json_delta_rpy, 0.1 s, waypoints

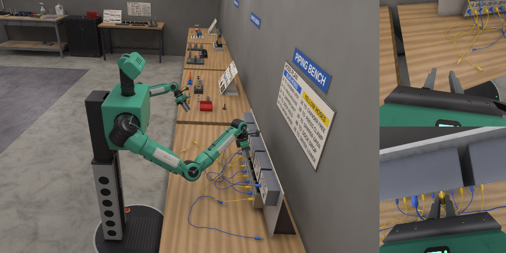R 748 -55 233, 37 -1 -93, -1 -100 1, 13. L 380 554 218, 56 -27 -78, -44 -90 0, 33. Base. Camera 388 -1402 1184, 1 87 -50, 100 1 3

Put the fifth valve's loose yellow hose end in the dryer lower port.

{"right": {"position": {"x": 12.2, "y": 0.1, "z": 0.1}, "rotation": {"roll": 0.1, "pitch": -0.7, "yaw": 0.0}, "grip": 0.00}, "left": {"position": {"x": 1.4, "y": 0.4, "z": -0.5}, "rotation": {"roll": 0.0, "pitch": 0.1, "yaw": 0.0}}, "base": {"forward": 0.3, "left": -0.4, "turn_left": 0.0}}
